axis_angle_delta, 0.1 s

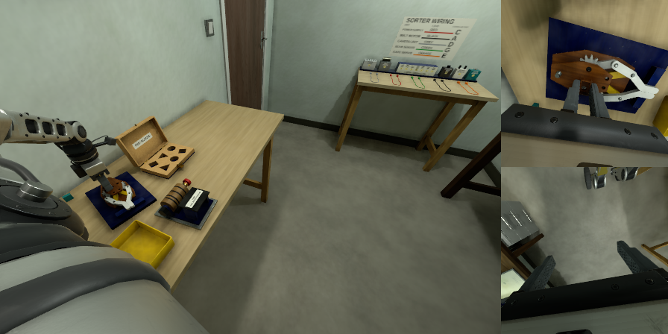R 302 -296 466, 0 0 -100, 0 100 0, 110. L 203 712 53, 0 0 -100, -9 -100 0, 18. Base. Head 34 42. Camera 109 48 541, 62 42 -66, 57 -82 0

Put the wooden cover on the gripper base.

right position: 0.0 0.0 0.0
left position: 0.0 0.0 -0.1; gripper: 0.0
base: 0.0 0.0 0.0
head: 0.0 -0.2
